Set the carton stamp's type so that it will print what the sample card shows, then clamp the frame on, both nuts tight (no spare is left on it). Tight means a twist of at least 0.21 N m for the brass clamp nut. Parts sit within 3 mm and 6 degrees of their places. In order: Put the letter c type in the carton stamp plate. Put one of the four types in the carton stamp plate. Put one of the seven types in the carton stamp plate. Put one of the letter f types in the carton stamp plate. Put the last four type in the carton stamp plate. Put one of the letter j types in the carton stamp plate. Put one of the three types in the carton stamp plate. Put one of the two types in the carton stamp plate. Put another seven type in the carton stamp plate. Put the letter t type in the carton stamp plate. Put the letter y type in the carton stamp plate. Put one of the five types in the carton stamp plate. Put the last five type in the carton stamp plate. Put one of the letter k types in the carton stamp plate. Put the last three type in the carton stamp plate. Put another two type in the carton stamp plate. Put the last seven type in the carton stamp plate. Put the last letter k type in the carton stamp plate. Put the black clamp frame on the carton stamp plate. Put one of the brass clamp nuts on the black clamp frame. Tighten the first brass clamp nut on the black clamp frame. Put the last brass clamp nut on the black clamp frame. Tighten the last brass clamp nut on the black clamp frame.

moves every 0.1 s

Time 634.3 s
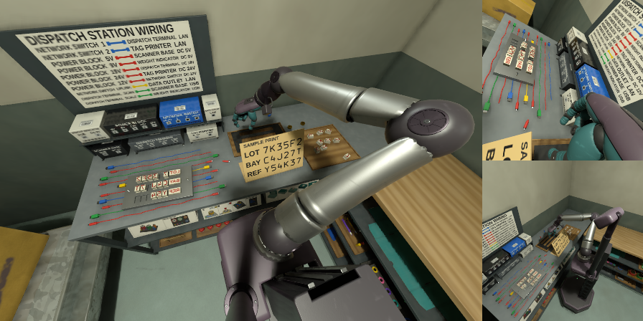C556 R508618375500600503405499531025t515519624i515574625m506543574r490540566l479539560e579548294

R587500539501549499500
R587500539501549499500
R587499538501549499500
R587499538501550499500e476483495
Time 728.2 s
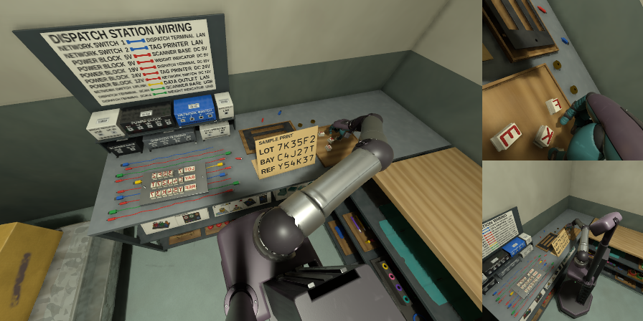C556 R641676412520597512448500586025t515520624i515575626m506543574r490540566l478539560e598597317

hold
hold
R499500499
hold
hold
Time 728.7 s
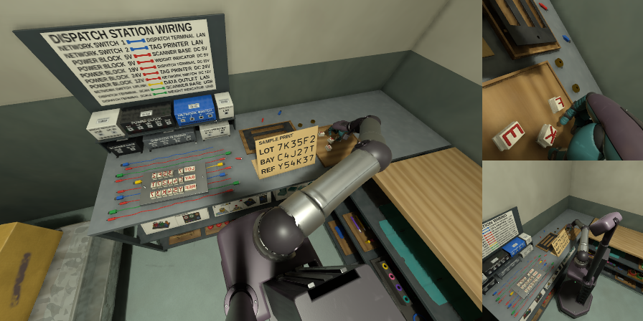C556 R641678412521597512449500586025t515520624i515575626m506543574r490540566l478539560e598598317

hold
R498499499
R497499499
hold
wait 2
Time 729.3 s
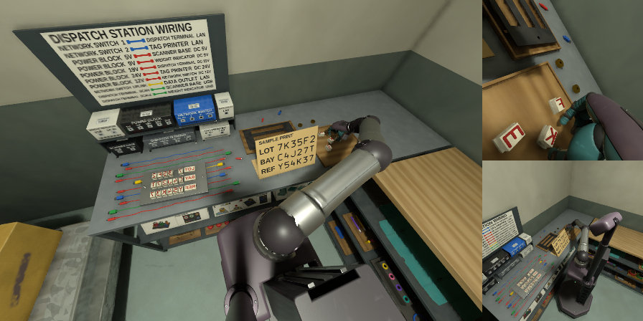C556 R641678412521597512449500586025t515520624i515575626m506543574r490540566l478539560e598598317

R499506499
R500514500
R499518500
R499518500
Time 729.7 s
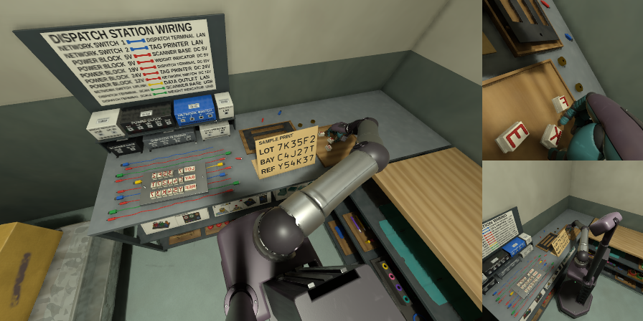C556 R641682412520597512449500586025t515520624i515575626m506543574r490540566l478539560e598600317

hold
R499506499
hold
hold
